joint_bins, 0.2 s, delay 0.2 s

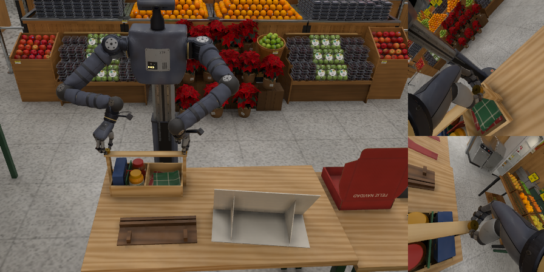R joints 35 48 -62 124 15 -99 93, 453 -225 220, 0 -1 -100, 84 -54 0, 19, tips 14 30 124, 24 65 125, 5 62 125, -11 43 56, -22 42 51. L joints 80 24 -106 78 111 -95 -136, 450 146 220, 1 1 -100, 99 -15 0, 19, tips 15 -30 124, 23 -63 124, 5 -65 124, -10 -43 56, -22 -42 51. Torso joints 937. Base. Camera 1832 193 1231, -83 3 -56, 1 100 2

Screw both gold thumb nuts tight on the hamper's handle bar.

128 128 128 128 128 128 128 71 128 126 128 128 130 128 128 130 128 128 128 128 128 128 128 128 128 128 128 128 128 128 69 128 130 128 128 125 128 128 126 128 128 128 128 128 128 128 128 128 128 128
